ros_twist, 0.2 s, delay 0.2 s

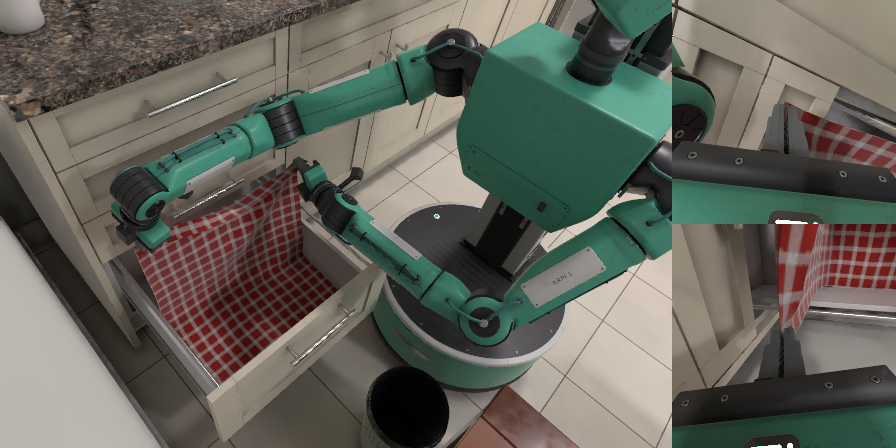R 735 -473 557, 3 -29 -96, -15 94 -29, 2. L 325 -443 570, -26 -96 -12, -23 18 -96, 2. Camera 911 163 1353, -51 -40 -76, -71 70 11

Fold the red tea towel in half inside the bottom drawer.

right_twist: {linear: {x: 0.000, y: 0.000, z: 0.000}, angular: {x: 0.00, y: 0.00, z: 0.00}}
right_gripper: {position: 0.000}
left_twist: {linear: {x: 0.000, y: 0.000, z: 0.000}, angular: {x: 0.00, y: 0.00, z: 0.00}}
left_gripper: {position: 0.000}
